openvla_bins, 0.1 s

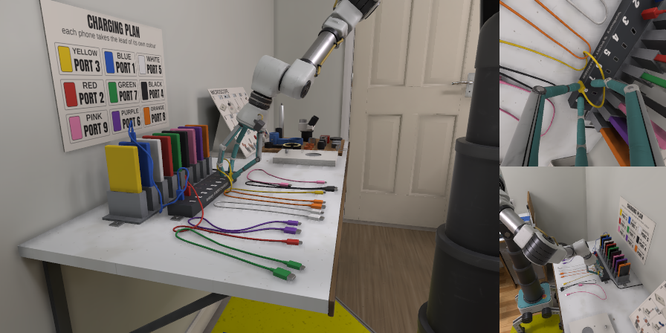R -54 18 918, -38 88 30, -87 -44 20, 29, tips 0 -12 200, 22 13 200, -23 8 200. Base. Camera 286, -2 -97 -25

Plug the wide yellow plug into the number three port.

128 128 128 128 128 128 20 128 128 128 128 128 128 128 128 129 128 128 128
